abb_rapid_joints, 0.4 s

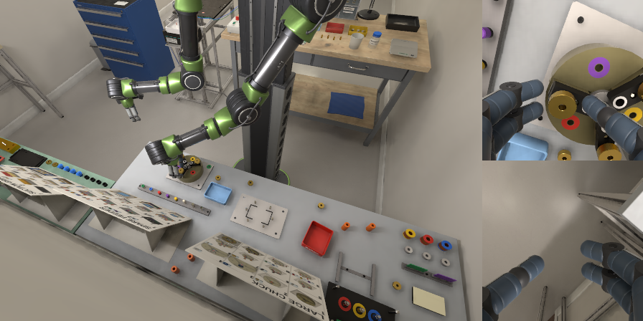R joints 52 1 92 -39 -85 -101, 276 -579 963, -1 0 -100, 64 77 0, 34, tips 0 -26 146, 12 25 147, -12 25 146. L joints -40 28 51 36 -97 64, 429 -158 942, 0 0 -100, -91 -42 0, 35, tips 0 27 145, 12 -26 147, -12 -25 146. Torso joints 838. Base. Camera 762 405 1808, -48 -32 -81, -50 86 -4
T_ROB_R: MoveAbsJ [51.6,0.7,92.5,-39.3,-85.1,-101.3], vmax, fine, tool0;
T_ROB_R: g_MoveTo 33.8;
T_ROB_R: Set_thumb [0.0,-26.0,145.6];
T_ROB_R: Set_index [11.5,24.9,146.5];
T_ROB_R: Set_middle [-11.5,24.7,146.2];
T_ROB_L: MoveAbsJ [-40.3,28.0,51.4,35.8,-97.3,63.8], vmax, fine, tool0;
T_ROB_L: g_MoveTo 35.4;
T_ROB_L: Set_thumb [0.0,26.9,145.1];
T_ROB_L: Set_index [11.5,-25.9,146.5];
T_ROB_L: Set_middle [-11.5,-25.2,146.4];
Set_torso [838.2];
Set_base [0.0,0.0,0.0];

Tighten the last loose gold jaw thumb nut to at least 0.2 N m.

T_ROB_R: g_MoveTo 34.2;
T_ROB_R: Set_thumb [0.0,-26.6,145.5];
T_ROB_R: Set_index [11.5,24.6,146.5];
T_ROB_R: Set_middle [-11.5,24.1,146.1];
T_ROB_L: MoveAbsJ [-39.6,18.3,66.4,40.1,-76.7,97.1], vmax, fine, tool0;
T_ROB_L: g_MoveTo 36.0;
T_ROB_L: Set_thumb [0.0,27.0,145.1];
T_ROB_L: Set_index [11.5,-26.0,146.5];
T_ROB_L: Set_middle [-11.5,-25.1,146.4];
Set_base [0.0,0.1,0.0];
